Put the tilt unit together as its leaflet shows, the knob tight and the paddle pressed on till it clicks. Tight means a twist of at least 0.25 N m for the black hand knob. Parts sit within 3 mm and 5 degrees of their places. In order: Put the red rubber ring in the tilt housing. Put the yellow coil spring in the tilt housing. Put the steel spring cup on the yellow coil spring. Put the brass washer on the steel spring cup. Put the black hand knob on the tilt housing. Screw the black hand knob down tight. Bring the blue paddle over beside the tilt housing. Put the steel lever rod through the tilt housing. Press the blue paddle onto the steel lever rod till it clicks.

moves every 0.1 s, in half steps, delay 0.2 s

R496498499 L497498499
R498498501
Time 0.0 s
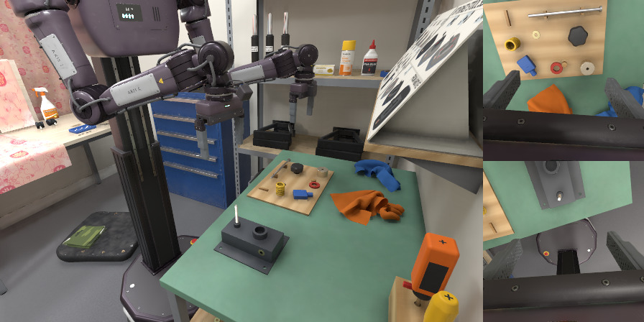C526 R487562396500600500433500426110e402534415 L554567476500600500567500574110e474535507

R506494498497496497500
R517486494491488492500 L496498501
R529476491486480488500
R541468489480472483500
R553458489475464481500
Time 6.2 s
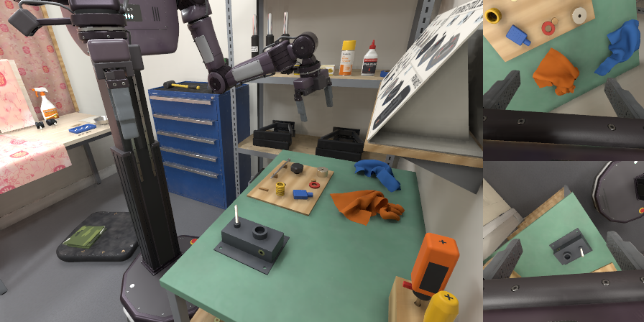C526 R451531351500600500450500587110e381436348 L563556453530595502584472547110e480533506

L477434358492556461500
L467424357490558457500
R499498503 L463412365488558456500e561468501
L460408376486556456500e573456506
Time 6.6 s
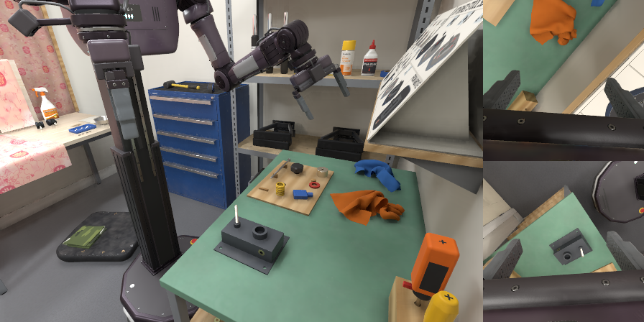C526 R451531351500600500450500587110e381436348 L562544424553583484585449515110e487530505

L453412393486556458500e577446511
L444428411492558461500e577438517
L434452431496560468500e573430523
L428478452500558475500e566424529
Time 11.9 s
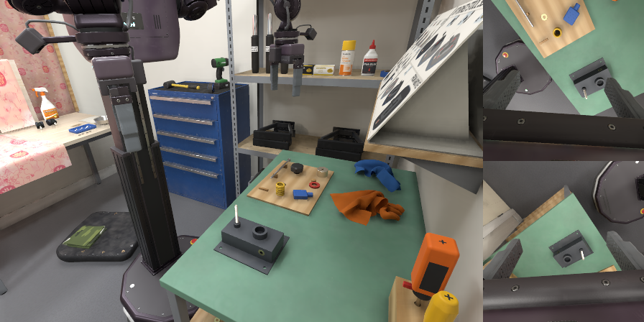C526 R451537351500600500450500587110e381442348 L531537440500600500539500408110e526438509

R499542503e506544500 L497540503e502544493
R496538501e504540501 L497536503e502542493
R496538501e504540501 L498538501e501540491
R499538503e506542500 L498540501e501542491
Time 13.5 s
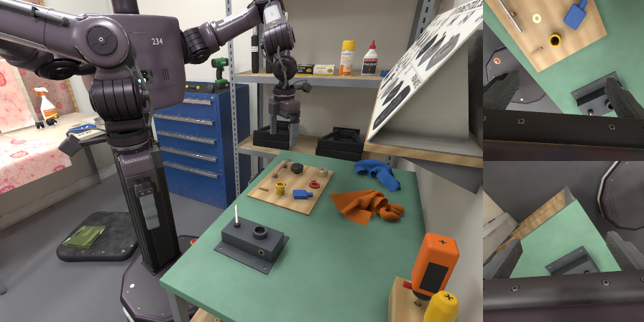C526 R451575351500600500450500587110e381479348 L531574440500600500539500408110e526475508

R499528503e503538501 L499528503e498536494
R499518503e503526501 L498518501e498526494
R498508501 L498508501e500512494
Le502504493
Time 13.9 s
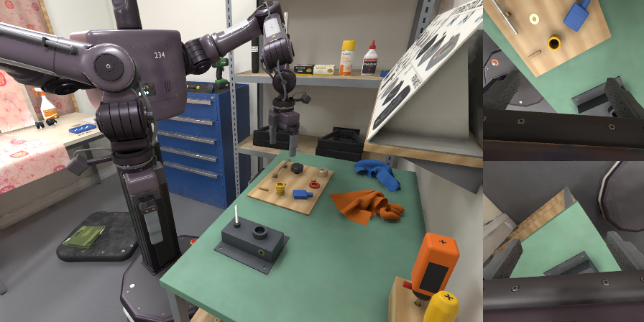C526 R451583351500600500450500587110e381488348 L531583440500600500539500408110e526483509

hold
hold
hold
R491496497 L506508506500498500460e506516498
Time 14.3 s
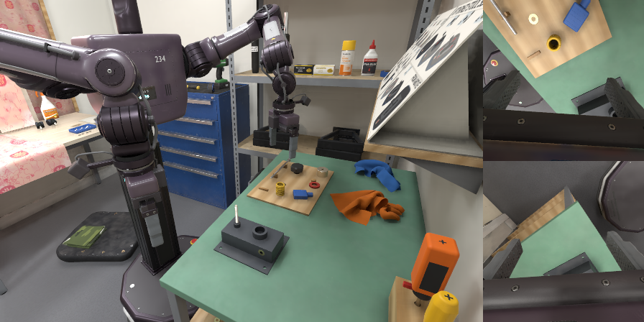C526 R451584351500600500450500587110e381489348 L531584440500600500539500408110e526485509

R483492493 L516518512500494500460e511530503
R475490487 L529532518500490500460e514540506
R469488483 L539544523500488500500e514542510
R473490481 L545548528500488500464e511540509
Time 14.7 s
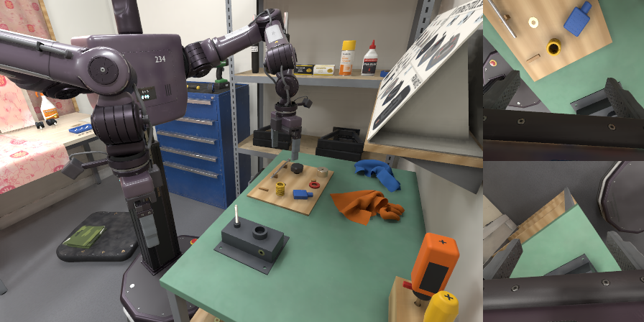C526 R449583349500600500450500587110e379489348 L534586441500600500542500409105e527488510

R479492488 L545546530500488500500e509540510
R488496495 L545548530499488498500e509544508
L547550529499488498500
L549550528500488500500e507538502
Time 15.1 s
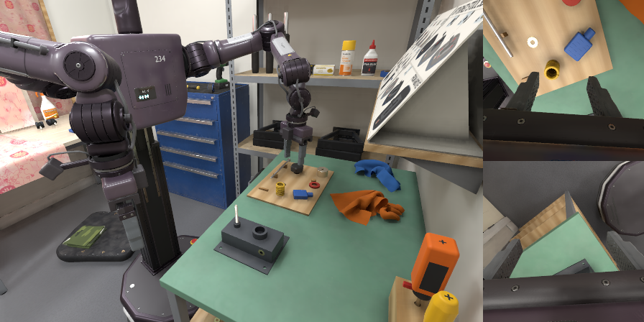C526 R444581346500600500450500587110e373490348 L544597447499600500551501414062e529497513

L549548528500488500500e506540500
L553544529499490498500e504528494
L557536528499492498500e504522492
R498498501 L553532527e504528492
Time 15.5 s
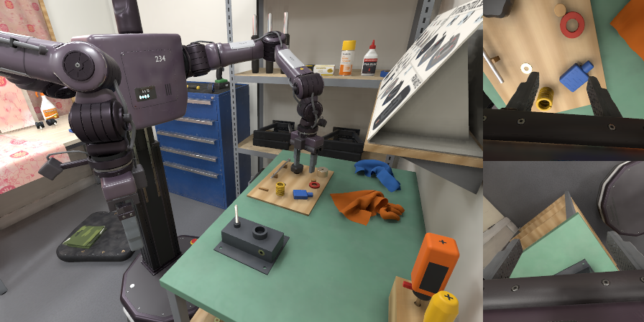C526 R444581346500600500450500587110e373490348 L556608453499600500558501419062e531505515

L543538524e505530488
L526550517
L511556509
L501548504
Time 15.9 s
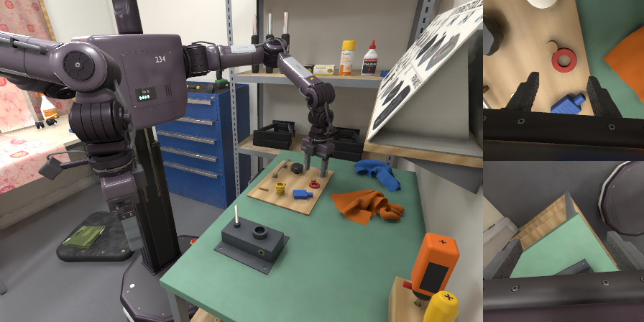C526 R444581346500600500450500587110e373490348 L567617458499600500560500420062e531511513

L496532501
L496514501
hold
hold
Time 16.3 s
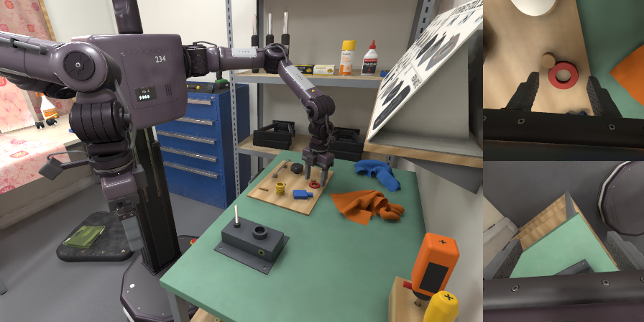C526 R444581346500600500450500587110e373490348 L567627459499600500560501420062e532516510

hold
hold
R497500499
hold
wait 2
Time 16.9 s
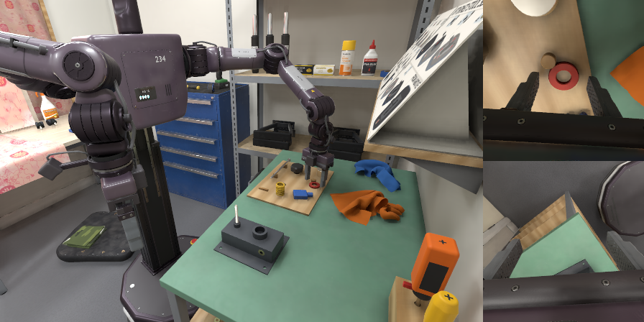C526 R444581346500600500450500587110e373490348 L568627459500600500560500420062e532516510

L498506501
L499512503
L499516503
L499516503
hold
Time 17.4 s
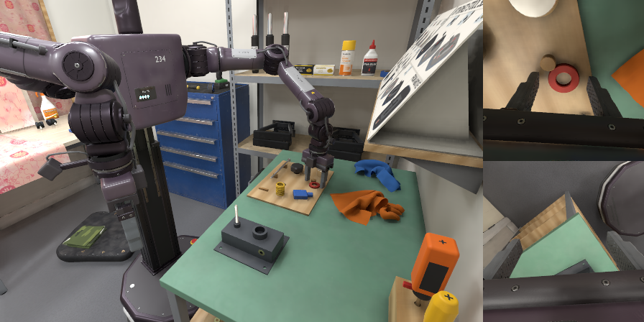C526 R444581346500600500450500587110e373490348 L568629459500600500560500420062e532517510

hold
L498498501500500500460
L498498501500500500460
L498500501500500500460
hold
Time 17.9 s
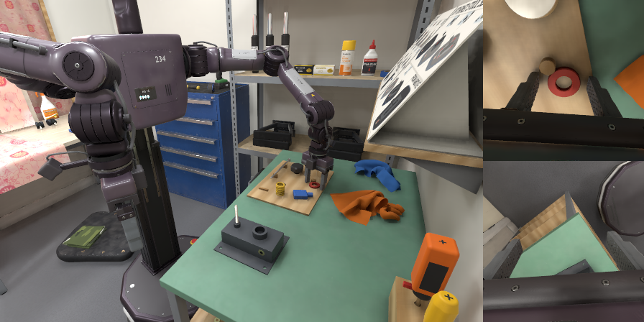C526 R444581346500600500450500587110e373490348 L568631459500600500560500420062e532518509

L498498501500500500460
L499498503500500500490
L499498503499500498490
L498498501499500498490
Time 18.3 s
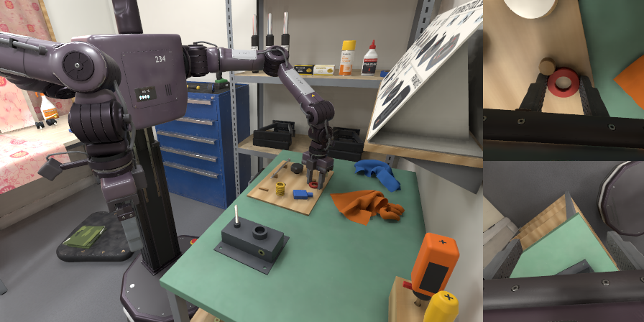C526 R444581346500600500450500587110e373490348 L568631459499600500560500420041e532518509

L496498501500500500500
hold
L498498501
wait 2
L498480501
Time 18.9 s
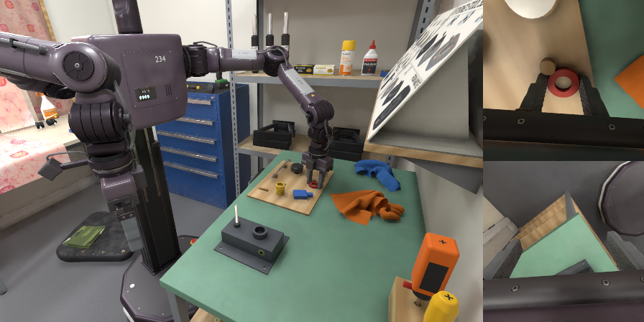C526 R444581346500600500450500587110e373490348 L568631459500600500560500420041e532518509

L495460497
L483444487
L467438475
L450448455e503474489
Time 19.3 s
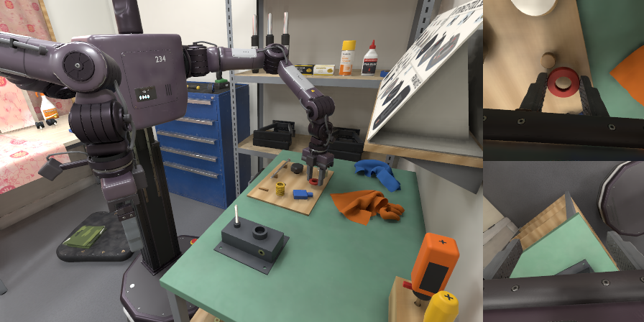C526 R444581346500600500450500587110e373490348 L567625459500600500560500420041e532517511

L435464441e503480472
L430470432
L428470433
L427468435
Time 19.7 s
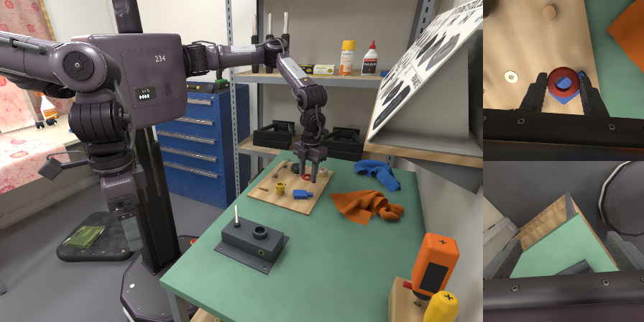C526 R444581346500600500450500587110e373490348 L555615448500600500560500420041e532511510

L423470437
L424472434
L423472432e497488438
L423472432e493484433
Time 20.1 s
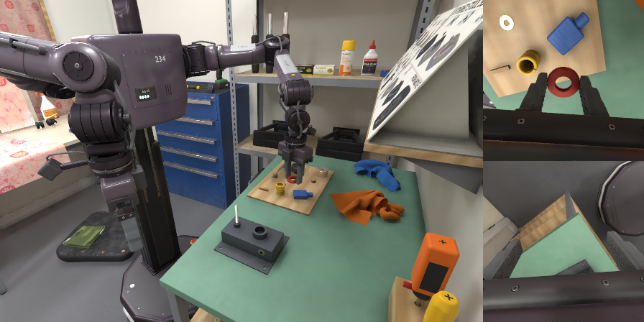C526 R444581346500600500450500587110e373490348 L539609433500600500560500420041e532510502

L425472430
L425472432e484484425
L425472436e477472423
L423472439e474476426
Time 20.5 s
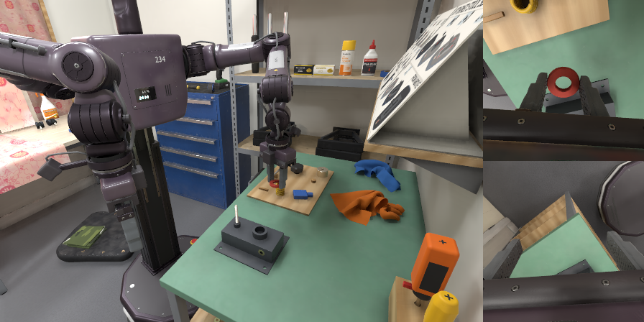C526 R444581345500600500450500587110e373490348 L523603418500600500560500420041e530507488

L422472439e467474424
L426480440e463480426
L433492442e463496430
R501498502 L445510453
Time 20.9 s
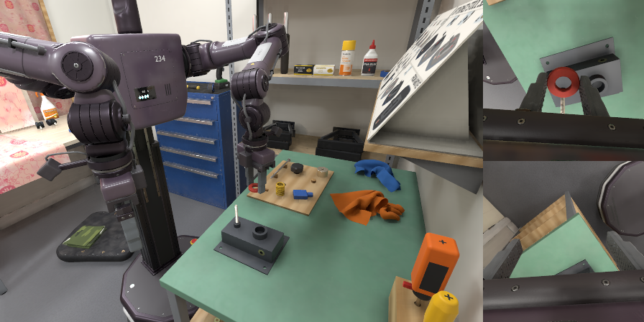C526 R444581346500600500450500587110e373490348 L505597404500600500560500420041e525501472

L457528464
L475544481
L492554494
L498558501
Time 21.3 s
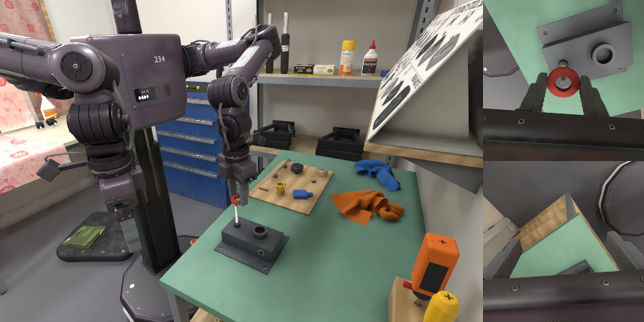C526 R444581345500600500450500587110e373490348 L494601393500600500560500420041e517503459

L499558503
L501544502
L501528502
L501512502
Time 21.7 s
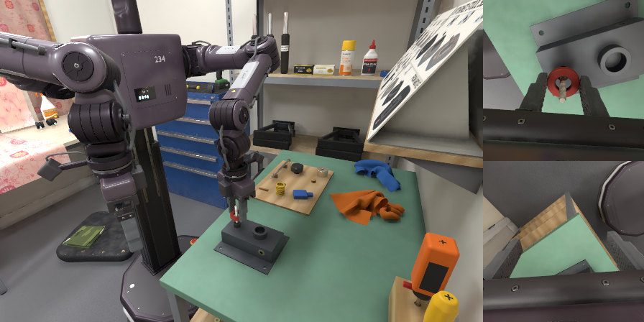C526 R444581345500600500450500587110e373490348 L494614393500600500560500420041e516510456

hold
L501498504
hold
hold
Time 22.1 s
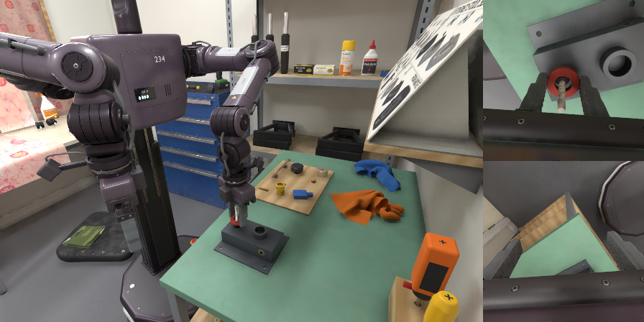C526 R444581345500600500450500587110e373490348 L494617393500600500560500420041e516513455

L499498503
L498500501
L496502501
L497504503
L499506503
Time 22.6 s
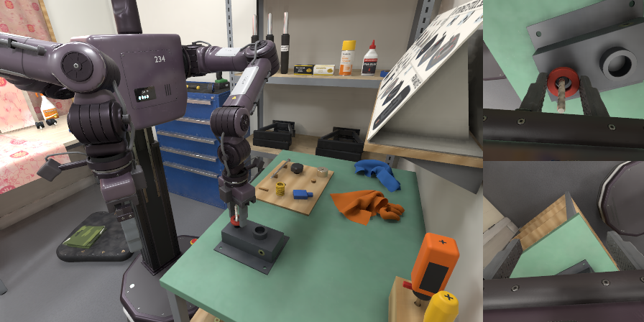C526 R444581345500600500450500587110e373490348 L494617393500600500560500420041e516513455

L499508503
L499510504
L499510504
L499498503
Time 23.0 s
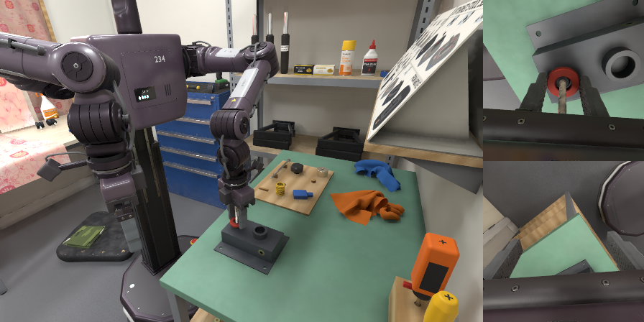C526 R444581345500600500450500587110e373490348 L493618393500600500560500420041e515514455

hold
L501498502
hold
hold
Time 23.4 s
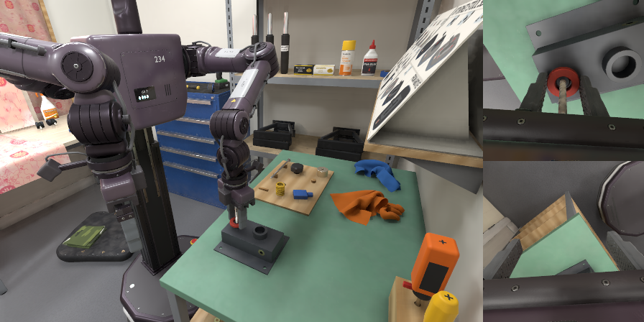C526 R444581345500600500450500587110e373490348 L493618393500600500560500420041e515514455

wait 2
L499500503
hold
L499502503
L497502503
hold
L497498503
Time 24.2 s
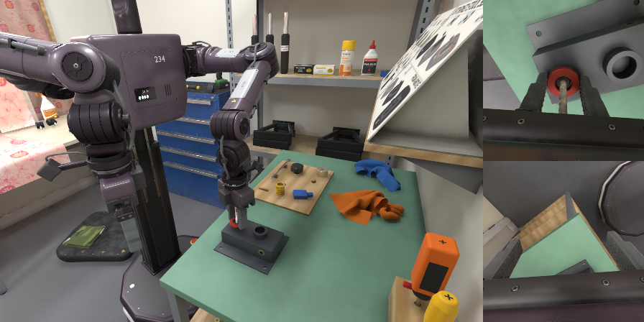C526 R444581345500600500450500587110e373490348 L493619393500600500560500420041e515514455

L497500503
L497502503
L497508503
L497512503
L497512503
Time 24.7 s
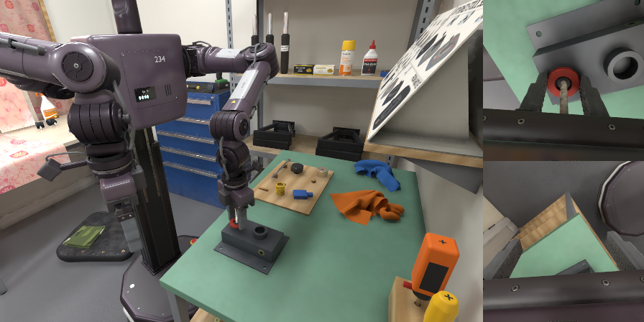C526 R444581345500600500450500587110e373490348 L493619393500600500560500420041e515515454

L498510501
hold
hold
hold
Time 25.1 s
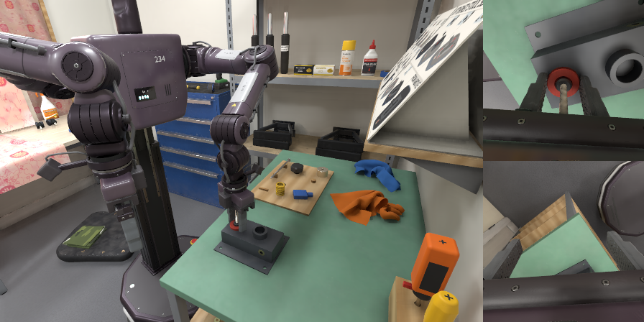C526 R444581345500600500450500587110e373490348 L493621393500600500560500420041e515516454

L501500502
hold
hold
hold
L499498503
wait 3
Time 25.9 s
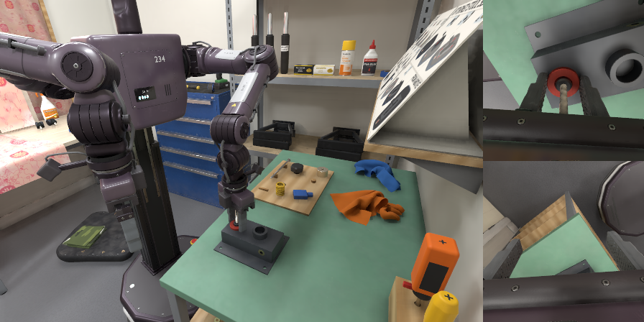C526 R444581345500600500450500587110e373490348 L493621393500600500560500420041e515516454

L501498502500500500514
L501498502500500500513
hold
hold
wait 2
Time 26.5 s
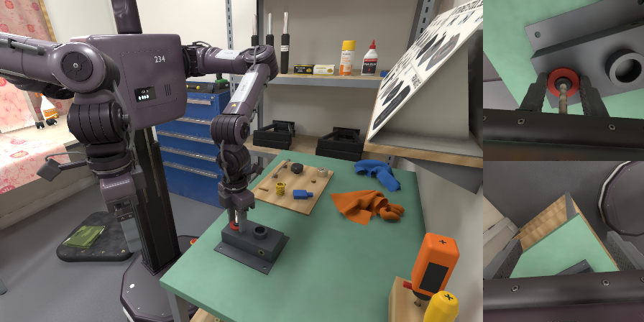C526 R444581345500600500450500587110e373490348 L493621393500600500560500420046e515516454

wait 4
L499500504
L502500506
L501498504
hold
hold
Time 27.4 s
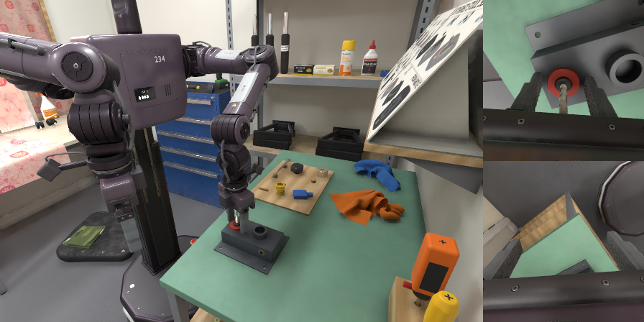C526 R444581345500600500450500587110e373490348 L493621393500600500560500420054e515516454

L501484502
L501464502
L500434500
L499410503
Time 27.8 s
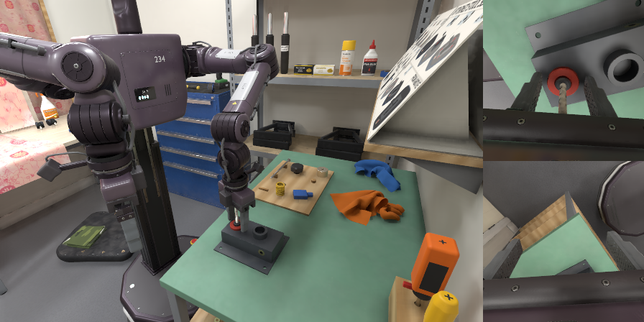C526 R444581345500600500450500587110e373490348 L494619393500600500560500420054e515515454

L504410513
L515428527
L532466548e526474546
L547502569e535490562
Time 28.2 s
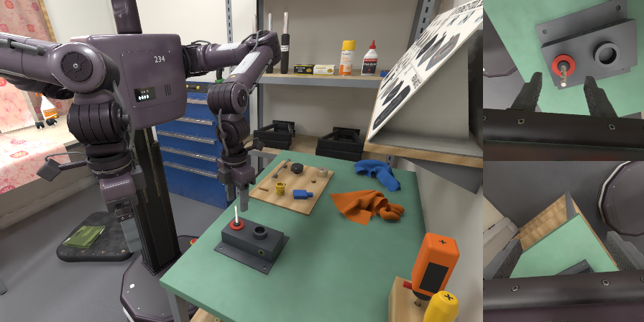C526 R443581345500600500450500587110e373490348 L494601394500600500560500420054e518506458

L555522579e538504572
L559528584e535510577
L556528583e529508577
L554528583e522506575
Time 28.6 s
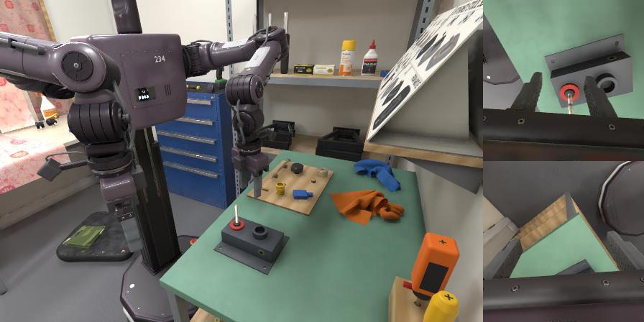C526 R444581345500600500450500587110e373490348 L505602409500600500560500420054e525503472

L555526585
L558526588
L557524585
L553524580
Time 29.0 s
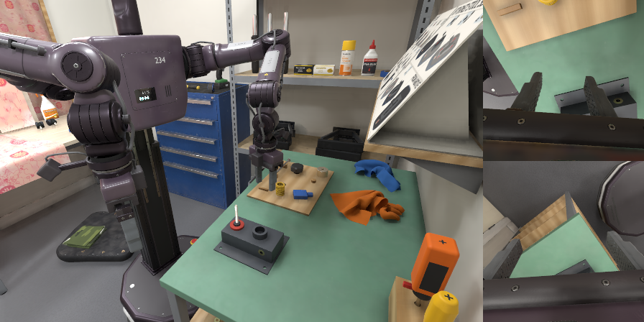C526 R444581345500600500450500587110e373490348 L518608427500600500560500420054e530505489

L546526569e501508554
L537528555e500514544
L524526534e500520527
L512524517e501522510
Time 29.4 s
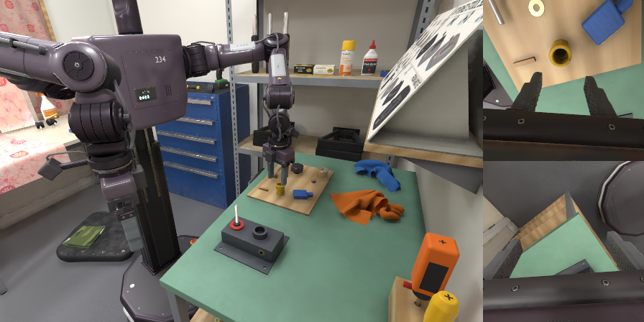C526 R444581346500600500450500587110e373490348 L529614443500600500560500420054e532507506

L504512505e501516504
Le500506500
hold
hold
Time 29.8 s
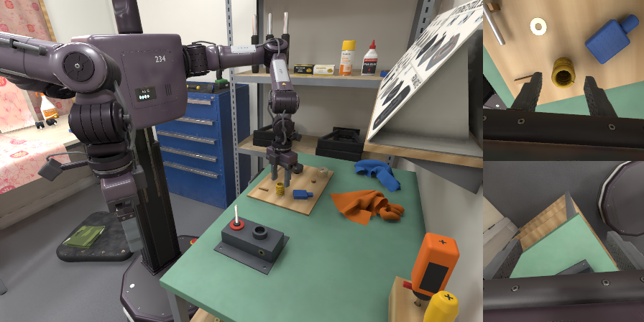C526 R444581346500600500450500587110e373490348 L532619446500600500560500420054e532512510

hold
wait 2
L497500499
hold
hold
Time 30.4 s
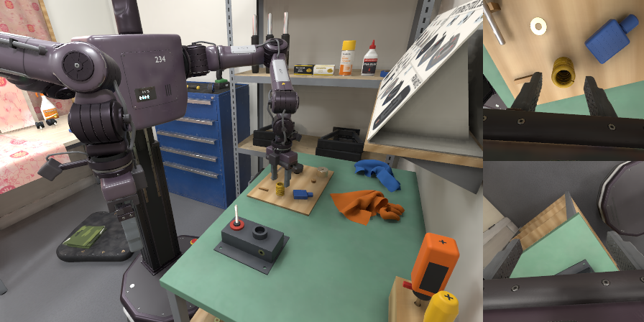C526 R444581346500600500450500587110e373490348 L532618446500600500560500420054e532512511

hold
L501504502
L501512504
L501520504
L499524503
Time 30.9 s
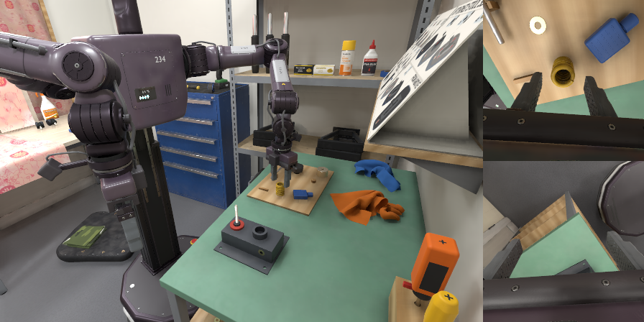C526 R444581346500600500450500587110e373490348 L532619446500600500560500420054e532512510

L499524503
L498520501
L498510501
hold
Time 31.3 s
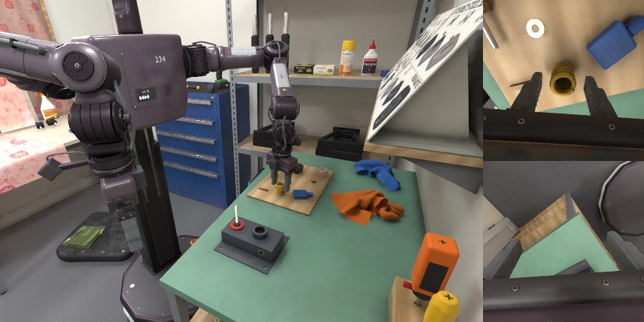C526 R444581346500600500450500587110e373490348 L532624446500600500560500420054e532514509

hold
L499498503500500500460
L499498503500500500460
L498498501499500498460
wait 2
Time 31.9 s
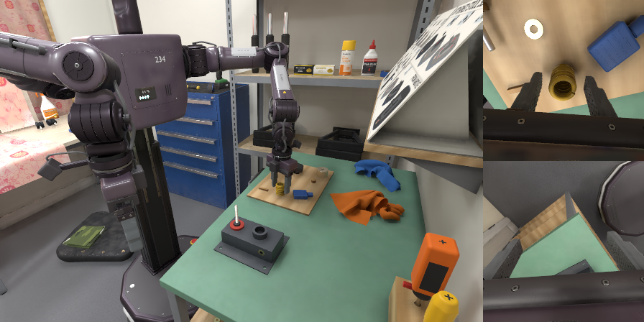C526 R444581346500600500450500587110e373490348 L532625446500600500560500420054e532515508

L499500503498500501460
L501500502498500501490
L499500503500500500490
L499500503500500500490
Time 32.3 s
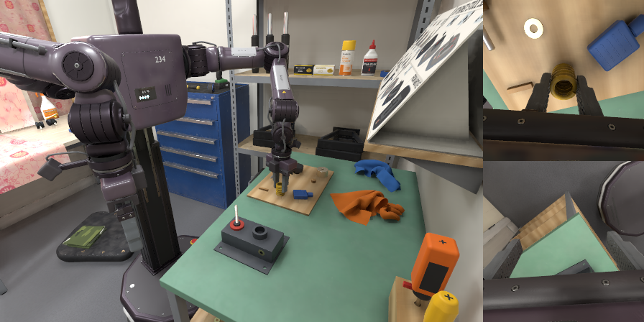C526 R444581345500600500450500587110e373490348 L532625446500600500560499420032e532515509

hold
hold
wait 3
L498484501
L496464499e499478498
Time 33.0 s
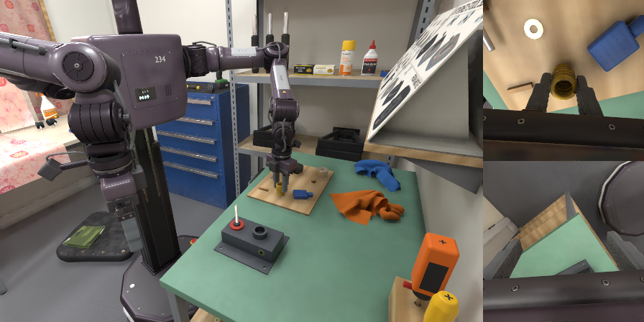C526 R444581346500600500450500587110e373490348 L532625446500600499560499420032e532515509

L493438492
L484424484
L472430465
L459442444
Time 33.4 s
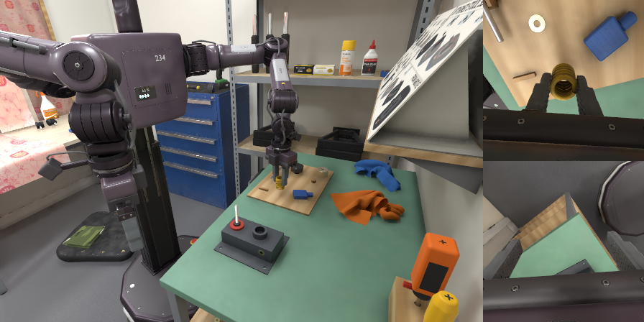C526 R444581346500600500450500587110e373489348 L531616445500600499560499420032e532511510

L453454431
L451460426e496484417
L448460422e492480416
L444456424e486472416
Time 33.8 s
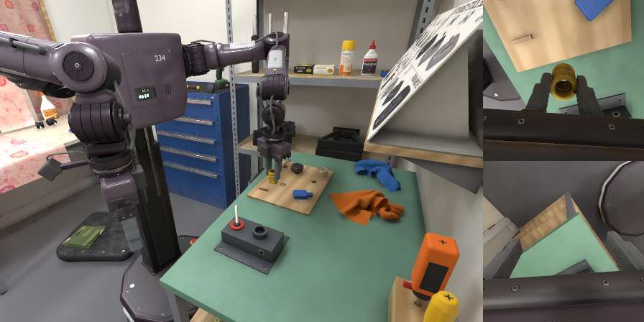C526 R444581345500600500450500587110e373489348 L522604433500600500560500420032e532507502

L442456426e477464415
L442458426e474470418
L444462432e469470424
L447464433e461464424
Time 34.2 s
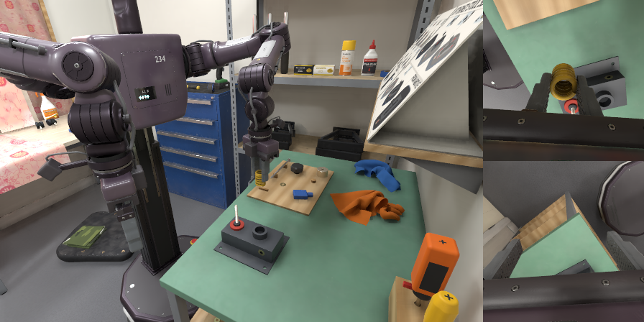C526 R444581345500600500450500587110e373490348 L510595415500600500560500420032e529500484

L448482437e461482426
L451502440
L461522452
L474536464
